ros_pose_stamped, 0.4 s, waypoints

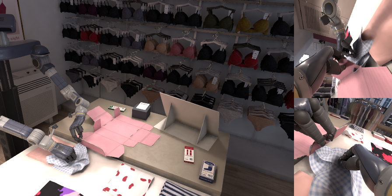R 701 -122 -15, 12 40 -91, 97 15 19, 0, tips 17 47 123, 25 50 126, 6 45 123, -10 40 60, -21 40 55. L 681 -45 58, 57 -19 -80, -6 96 -26, 0, tips 12 -42 123, 25 -50 124, 5 -58 126, -10 -43 55, -22 -42 51. Base. Camera 1460 -783 820, -40 82 -41, 88 46 7
right_pose: {position: {x: 0.7006, y: -0.1219, z: -0.0146}, orientation: {x: -0.621, y: -0.754, z: -0.196, w: 0.083}}
right_gripper: {position: 0.0000}
right_thumb: {thumb_x: 0.0167, thumb_y: 0.0474, thumb_z: 0.1235}
right_index: {index_x: 0.0250, index_y: 0.0500, index_z: 0.1257}
right_middle: {middle_x: 0.0064, middle_y: 0.0452, middle_z: 0.1230}
right_ring: {ring_x: -0.0097, ring_y: 0.0403, ring_z: 0.0601}
right_little: {little_x: -0.0208, little_y: 0.0401, little_z: 0.0548}
left_pose: {position: {x: 0.6808, y: -0.0448, z: 0.0580}, orientation: {x: -0.066, y: 0.947, z: -0.119, w: 0.291}}
left_gripper: {position: 0.0000}
left_thumb: {thumb_x: 0.0123, thumb_y: -0.0415, thumb_z: 0.1233}
left_index: {index_x: 0.0253, index_y: -0.0500, index_z: 0.1237}
left_middle: {middle_x: 0.0050, middle_y: -0.0579, middle_z: 0.1259}
left_ring: {ring_x: -0.0100, ring_y: -0.0432, ring_z: 0.0555}
left_little: {little_x: -0.0221, little_y: -0.0420, little_z: 0.0509}
base: {forward: 0.0000, left: 0.0000, turn_left: 0.000}

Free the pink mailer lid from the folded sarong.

right_pose: {position: {x: 0.6963, y: -0.1210, z: -0.0254}, orientation: {x: -0.622, y: -0.755, z: -0.189, w: 0.089}}
right_thumb: {thumb_x: 0.0189, thumb_y: 0.0737, thumb_z: 0.1092}
right_index: {index_x: 0.0192, index_y: 0.0355, index_z: 0.1188}
right_middle: {middle_x: 0.0038, middle_y: 0.0335, middle_z: 0.1166}
right_ring: {ring_x: -0.0097, ring_y: 0.0415, ring_z: 0.0568}
right_little: {little_x: -0.0210, little_y: 0.0405, little_z: 0.0522}
left_pose: {position: {x: 0.6805, y: -0.0368, z: 0.0722}, orientation: {x: -0.086, y: 0.938, z: -0.182, w: 0.283}}
left_thumb: {thumb_x: 0.0283, thumb_y: -0.0666, thumb_z: 0.1112}
left_index: {index_x: 0.0203, index_y: -0.0380, index_z: 0.1177}
left_middle: {middle_x: 0.0050, middle_y: -0.0388, middle_z: 0.1147}
left_ring: {ring_x: -0.0102, ring_y: -0.0435, ring_z: 0.0553}
left_little: {little_x: -0.0214, little_y: -0.0415, little_z: 0.0510}
base: {forward: -0.0002, left: 0.0001, turn_left: 0.000}
